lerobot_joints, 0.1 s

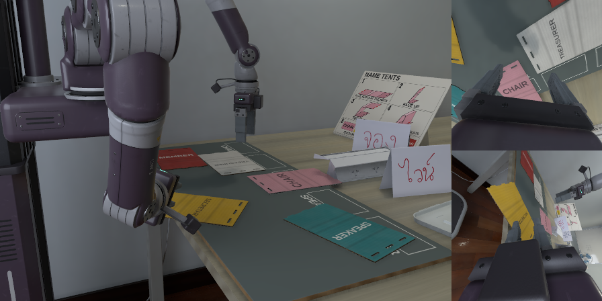R joints 84 70 24 115 -135 -49 -93, 181 -206 92, 45 84 -31, 41 12 90, 30. L joints -15 40 20 91 0 29 -22, 464 81 132, 0 0 -100, 60 80 0, 94. Torso joints 734. Base. Camera 29 -977 400, 32 91 -27, 94 -33 0
{"right_j1.pos": 84.2, "right_j2.pos": 70.2, "right_j3.pos": 23.6, "right_j4.pos": 115.3, "right_j5.pos": -135.4, "right_j6.pos": -49.0, "right_j7.pos": -93.1, "right_grip.pos": 32, "left_j1.pos": -14.8, "left_j2.pos": 40.5, "left_j3.pos": 19.6, "left_j4.pos": 91.4, "left_j5.pos": 0.1, "left_j6.pos": 28.5, "left_j7.pos": -22.0, "left_grip.pos": 100, "t1.pos": 734.2, "forward.pos": 0.0, "left.pos": 0.0, "turn_left.pos": 0.0}

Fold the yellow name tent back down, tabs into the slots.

{"right_j1.pos": 88.9, "right_j2.pos": 78.5, "right_j3.pos": 17.5, "right_j4.pos": 118.7, "right_j5.pos": -145.7, "right_j6.pos": -53.3, "right_j7.pos": -102.1, "right_grip.pos": 32, "left_j1.pos": -14.8, "left_j2.pos": 39.6, "left_j3.pos": 19.5, "left_j4.pos": 91.6, "left_j5.pos": 0.1, "left_j6.pos": 29.3, "left_j7.pos": -22.0, "left_grip.pos": 100, "t1.pos": 728.0, "forward.pos": 0.0, "left.pos": 0.1, "turn_left.pos": 0.0}
